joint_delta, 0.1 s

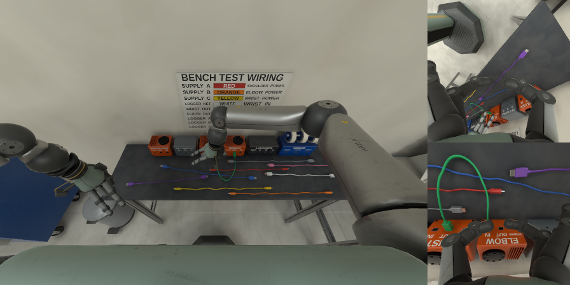R joints 83 14 -100 91 -71 -16 68, 529 8 81, 17 8 -98, -14 99 6, 16, tips 0 -17 129, 23 102 129, 0 16 130, -23 102 129. L joints 97 94 -103 130 -77 1 -19, 346 396 161, 6 -17 -98, 82 57 -5, 15, tips 0 17 129, 23 -103 129, 0 -16 131, -23 -102 129. Torso joints 845. Base. Head 0 51. Camera 131 3 706, 63 0 -78, 0 -100 0

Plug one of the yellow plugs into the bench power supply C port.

R509488506549488504471501t500501501i500500500m500500500r500501500 L500499500500500500501499t500500500i500501500m500500500r500500500 E500499
